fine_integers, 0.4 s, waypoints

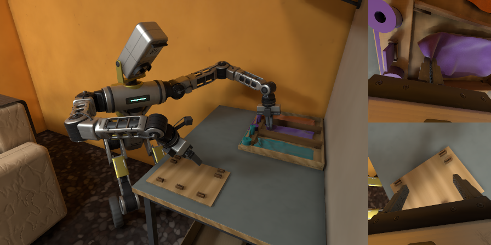R 509 64 850, -14 60 -79, 97 22 0, 100. L 372 621 776, 15 10 -98, 81 56 18, 4. Base. Camera 1123 -258 1321, -81 40 -44, 45 89 -1
50892,6427,84986,-16000,-20059,-5499,9953,37241,62064,77567,14153,26992,2459,358,0,0,0

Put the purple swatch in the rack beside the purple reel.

50894,6430,84978,-15999,-20057,-5498,9953,37246,62077,77633,14152,26994,2469,3958,-4,8,4
